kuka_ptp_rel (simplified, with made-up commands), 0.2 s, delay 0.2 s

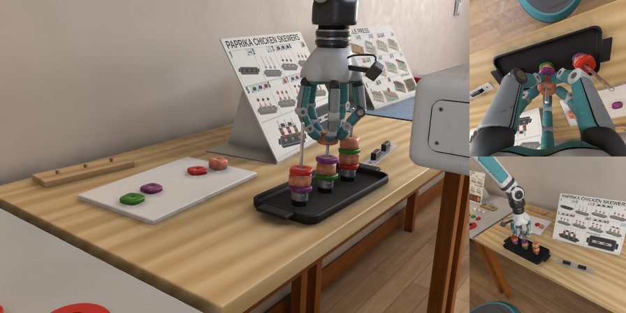R joints 22 22 127 0 31 -40, 440 -155 120, 0 0 -100, 95 32 0, 28, tips 0 -23 146, 22 -7 145, 13 18 146, -13 18 147, -22 -7 146. Torso joints 780. Base. Camera 17 628 334, 61 -74 -29, -77 -63 0

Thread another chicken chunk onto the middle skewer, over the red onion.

PTP_REL {A1 0.01, A2 0.62, A3 -0.10, A4 0.00, A5 -0.52, A6 0.00}
GRIP(13.7)
SET_thumb({thumb_x 0.0, thumb_y -7.1, thumb_z 3.5})
SET_index({index_x 7.5, index_y -0.7, index_z 3.0})
SET_middle({middle_x 6.9, middle_y 6.1, middle_z 4.1})
SET_ring({ring_x -5.2, ring_y 7.9, ring_z 4.7})
SET_little({little_x -10.0, little_y -2.2, little_z 4.7})
